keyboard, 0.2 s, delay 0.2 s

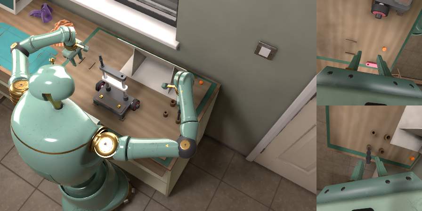R 114 1236 692, -1 100 0, 3 0 100, 34. L -443 1266 982, 0 100 0, -52 0 -85, 44. Base. Camera 2248, 0 88 48, 100 0 0

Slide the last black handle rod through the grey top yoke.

R> f6
